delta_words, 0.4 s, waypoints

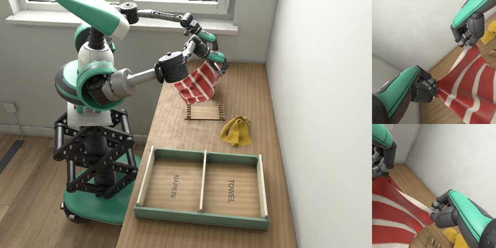R 169 817 1340, 19 98 3, 96 -19 18, 0, tips 17 45 122, 21 59 126, 4 58 126, -12 51 122, -28 53 109. L 139 816 1514, 19 98 -4, -95 19 23, 0, tips 16 -47 121, 20 -57 126, 4 -52 124, -13 -50 121, -27 -52 110. Base. Camera 975, 0 66 75, 100 0 0

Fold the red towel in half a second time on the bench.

R left 22 up 38 away 21 cw 1 tipright 3t504532481i499476489m501488494r500501500l500500500 L left 20 up 38 away 22 tipnear 1 cw 1 tipright 2t504470481i499524489m500508495r500499500 B500500500
